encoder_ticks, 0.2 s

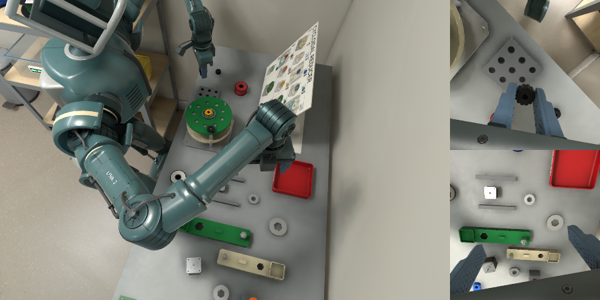R joints 118 56 -97 90 -74 106 -53, 464 -322 263, -1 0 -100, 100 -2 -1, 110. L joints 127 47 -123 130 107 -71 87, 335 175 125, -1 -1 -100, -24 97 0, 23. Torso joints 372. Base. Camera 330 -622 883, 7 50 -86, 100 -8 3
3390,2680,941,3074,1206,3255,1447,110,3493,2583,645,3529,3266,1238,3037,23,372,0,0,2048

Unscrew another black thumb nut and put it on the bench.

3388,2681,940,3075,1205,3253,1447,110,3473,2653,627,3520,3218,1218,2878,18,374,0,0,2048
